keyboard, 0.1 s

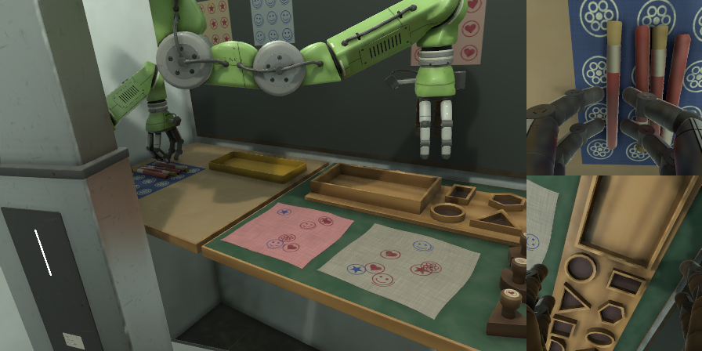R 319 250 769, 0 100 0, 28 0 96, 126, tips 18 -74 147, 18 74 147, -18 74 147, -18 -74 147. L -343 358 1189, 0 100 0, -62 0 -78, 17, tips 19 15 146, 18 -18 146, -18 -18 146, -18 14 145. Base. Camera 398, -4 35 93, 100 10 0

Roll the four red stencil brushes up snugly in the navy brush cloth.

L> d6 r5 w7 z9
